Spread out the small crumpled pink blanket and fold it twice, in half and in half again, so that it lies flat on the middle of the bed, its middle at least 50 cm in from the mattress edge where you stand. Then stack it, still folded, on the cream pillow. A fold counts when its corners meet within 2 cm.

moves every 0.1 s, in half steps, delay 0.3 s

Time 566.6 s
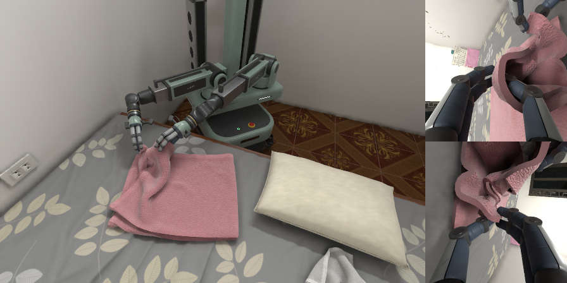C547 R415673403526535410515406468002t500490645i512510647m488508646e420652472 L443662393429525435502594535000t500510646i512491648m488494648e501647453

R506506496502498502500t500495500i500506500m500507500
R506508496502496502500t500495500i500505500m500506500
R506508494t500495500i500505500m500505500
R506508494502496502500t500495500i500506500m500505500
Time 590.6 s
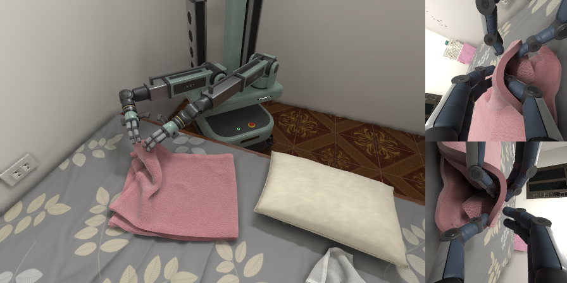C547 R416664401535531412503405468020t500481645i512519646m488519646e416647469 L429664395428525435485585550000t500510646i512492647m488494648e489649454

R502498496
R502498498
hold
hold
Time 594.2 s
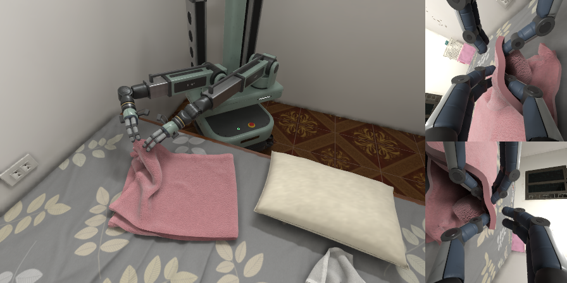C547 R418658399535531412505405469020t500480645i512518646m488518647e416642468 L429664395428525435485585550000t500510646i512492647m488494648e489649454

R500498506
hold
R500498504
R500498504
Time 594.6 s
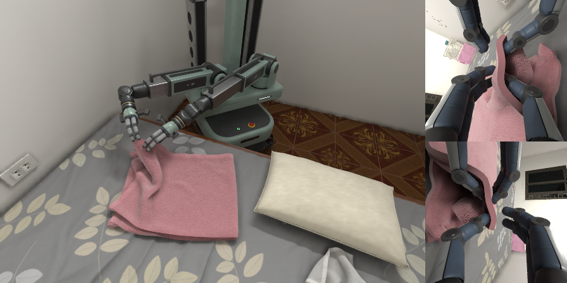C547 R417658400535531412505405469020t500480645i512518646m488518647e416642469 L429664395428525435485585550000t500510646i512492647m488494648e489649454

R500496504
hold
hold
R500498500
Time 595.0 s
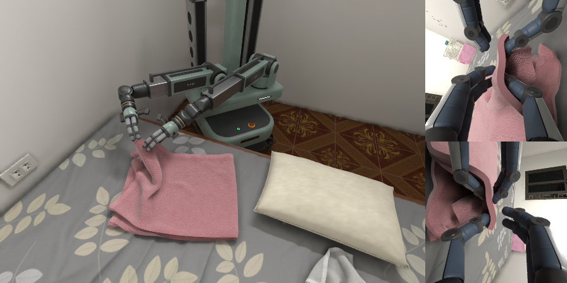C547 R417658401535531412505405469020t500480645i512518646m488518647e416642469 L429664395428525435485585550000t500510646i512492647m488494648e489649454

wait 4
R502498498
R502498494
R502498492
R502498492
R502498492
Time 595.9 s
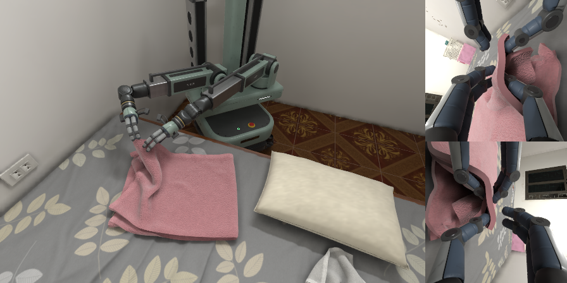C547 R417658401535531412505405469020t500480645i512518646m488518647e416642469 L429664395428525435485585550000t500510646i512492647m488494648e489649454

R502498492
R502498492
R502498492
R502498490
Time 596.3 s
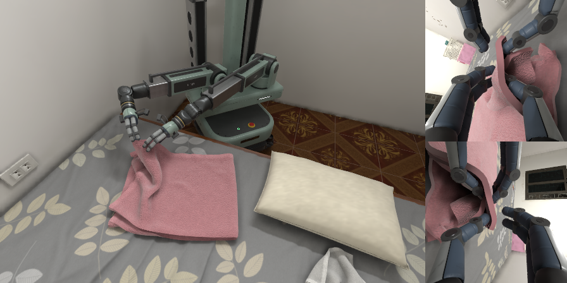C547 R417658400535531412505405469020t500480645i512518646m488518647e416642468 L429664395428525435485585550000t500510646i512492647m488494648e489649454

R500498492
R500498494
hold
hold
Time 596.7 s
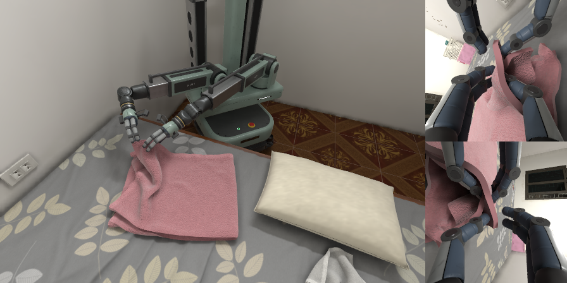C547 R417659398535531412505405469020t500480645i512518646m488518647e416642466 L429664395428525435485585550000t500510646i512492647m488494648e489649454

R502498500
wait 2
R502500502t500501500i500499500m500498500
R500502502t500504499i500496499m500496499
R500504502t500504500i500496500m500496500
R500504502t500504500i500496500m500495500
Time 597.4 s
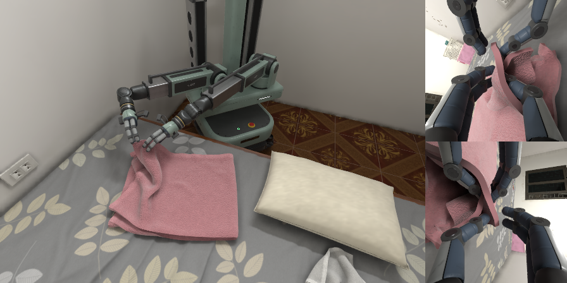C547 R417659397535531412505405469020t500480645i512518646m488518647e416642466 L429664395428525435485585550000t500510646i512492647m488494648e489649454

R502506504t500503501i500496501m500496501
R502506504t500504500i500496500m500495500
R500506504t500504500i500495500m500494500
R500504502t500505500i500495500m500494500
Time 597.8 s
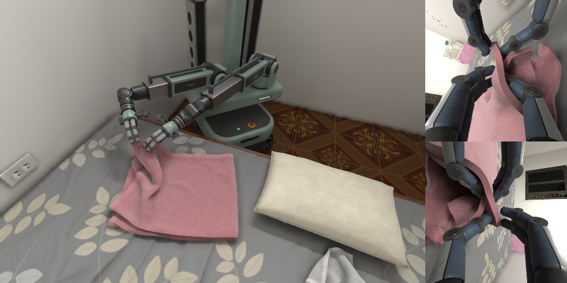C547 R417660398535531412505405469012t500485645i512514646m488513647e416643467 L429664395428525435485585550000t500510646i512492647m488494648e489649454

Rt500504500i500495500m500494500
R502500500t500504500i500495500m500494499
Rt500505500i500495500m500494499
Ri500495500m500494499
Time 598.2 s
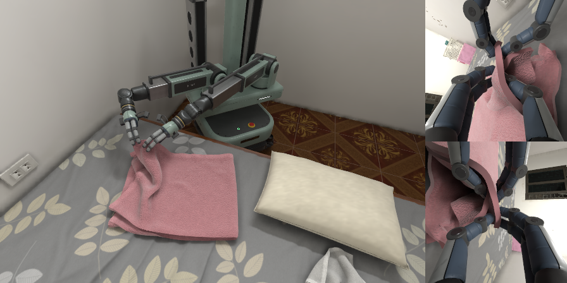C547 R417661398535531412505405469002t500489645i512509647m488508647e416644467 L429664395428525435485585550000t500510646i512492647m488494648e489649454

Rt500506499i500494499
Rt500504498i500496498m500495498
Rt500509496i500493497m500492497
Rt500513494i500490495m500489495
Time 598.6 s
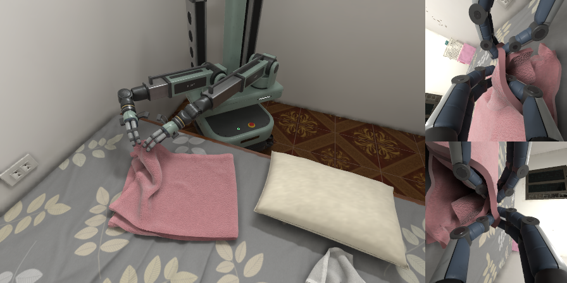C547 R417661398535531412505405469000t500491646i512505647m488505648e416644467 L429664395428525435485585550000t500510646i512492647m488494648e489649454

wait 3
L502494498t500474484i500521489m500522487
L502492498t500487492i500508495m500508494
L502492496t500504498i500494499m500493498
L502492496t500510500i500489500m500487499
L504492496t500511500i500488500m500486499
L504490496t500510501
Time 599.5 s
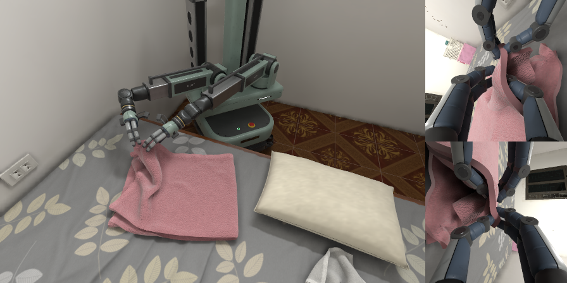C547 R417661398535531412505405469000t500492646i512505647m488504648e416644467 L429663395428525435485585550001t500510645i512492647m488493647e489649454

Lt500503500i500496500m500496500
Li500499500m500500501
R498498500 L502498502t500498500i500501500
R496498498 L504498502
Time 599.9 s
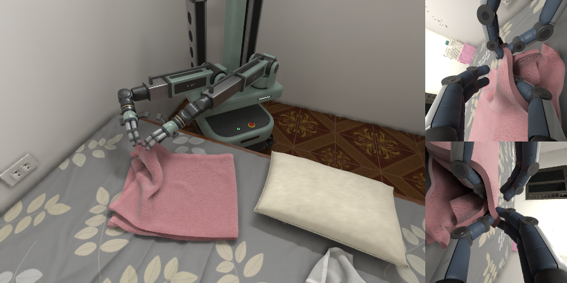C547 R417661398535531412505405469000t500492646i512505647m488504648e416644467 L429662394428525435485585550025t500522645i512480646m488480646e489648453

R494496498 L504498502
R496496498 L506498502
R496496498 L506500502
R494496498 L506500504
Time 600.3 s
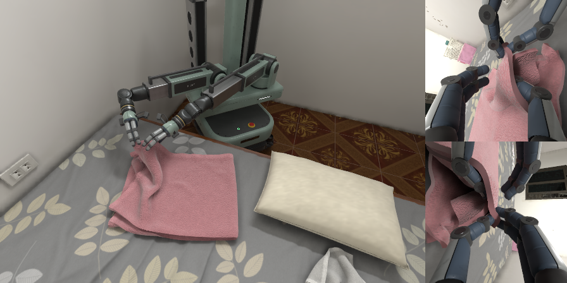C547 R416661398535531412505405469000t500492646i512505647m488504648e415644467 L430662394428525435485585550023t500520645i512481646m488481647e489648453

R494496498 L506500504
R494496498 L506498502
R494496496 L506498502
L506498502
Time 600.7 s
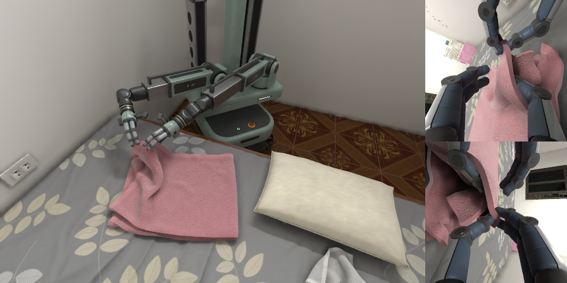C547 R415661398535531412505405469000t500492646i512505647m488504648e414644466 L430663395428525435485585550022t500520645i512481646m488481647e490648453

R496498498
hold
R500498500
L502498500
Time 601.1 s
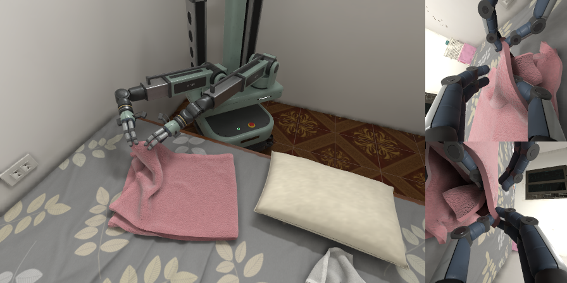C547 R414661397535531412505405469000t500492646i512505647m488504648e413644466 L431663395428525435485585550022t500520645i512481646m488481647e491648454

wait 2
L502500502t500498500i500501500m500502500
L500502502t500492498i500505499m500506498
L500502502t500496499i500503499m500503499
L500502502t500488496i500509497m500509497
L500502502t500497501i500503501m500503501
